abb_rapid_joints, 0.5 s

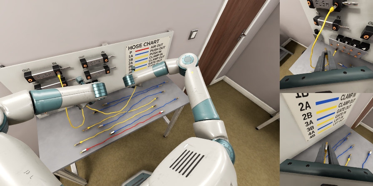R joints 110 27 -122 101 -117 88 -57, 730 -280 146, 48 -53 -70, -74 -67 0, 14. L joints 124 21 -117 114 -105 90 -56, 660 170 256, 58 41 -70, 58 -81 1, 13. Torso joints 681. Base. Camera 111 124 868, 54 -38 -75, -52 -85 6
T_ROB_R: MoveAbsJ [109.7,27.5,-121.5,101.2,-116.7,88.5,-56.6], vmax, fine, tool0;
T_ROB_R: g_MoveTo 14.4;
T_ROB_L: MoveAbsJ [123.5,21.5,-117.3,113.8,-105.3,90.0,-55.9], vmax, fine, tool0;
T_ROB_L: g_MoveTo 12.7;
Set_torso [680.7];
Set_base [0.0,0.0,0.0];

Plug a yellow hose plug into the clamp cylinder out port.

T_ROB_R: MoveAbsJ [107.2,16.7,-118.2,100.5,-119.4,84.2,-60.3], vmax, fine, tool0;
T_ROB_R: g_MoveTo 0.3;
T_ROB_L: MoveAbsJ [130.8,35.7,-114.7,125.6,-107.0,84.3,-71.9], vmax, fine, tool0;
T_ROB_L: g_MoveTo 0.3;
Set_base [0.1,0.0,0.0];
